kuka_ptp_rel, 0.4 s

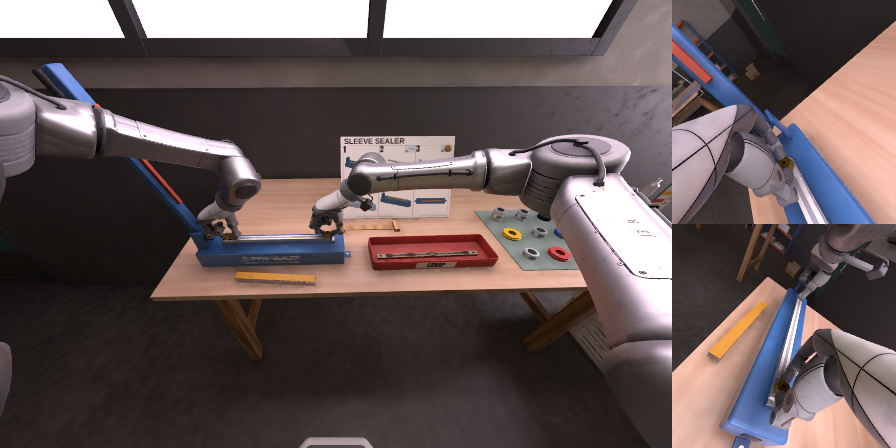R joints 89 42 -86 99 103 -42 -16, 637 23 90, 0 -2 -100, 9 100 -2, 3, tips 17 37 122, 19 65 122, 7 47 70, -11 45 61. L joints 104 56 -117 89 -94 85 -45, 624 324 90, -1 0 -100, -9 -100 0, 4, tips 17 -36 122, 18 -65 124, 7 -48 70, -11 -45 61. Torso joints 702. Base. Head 0 40. Camera 142 0 550, 76 0 -65, 0 -100 0

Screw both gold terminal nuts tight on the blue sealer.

R: PTP_REL {A1 -5.19, A2 1.27, A3 0.82, A4 10.36, A5 -40.69, A6 -7.70, A7 58.67}
R: GRIP(0.0)
R: SET_middle({middle_x 0.0, middle_y 1.0, middle_z -0.7})
R: SET_ring({ring_x 0.0, ring_y 0.5, ring_z -0.9})
L: PTP_REL {A1 1.93, A2 7.56, A3 -0.66, A4 11.25, A5 -14.11, A6 -14.23, A7 -19.67}
L: GRIP(0.0)
L: SET_middle({middle_x 0.0, middle_y -1.0, middle_z -0.9})
L: SET_ring({ring_x 0.0, ring_y -0.6, ring_z -0.9})
SET_torso({t1 -1.2})
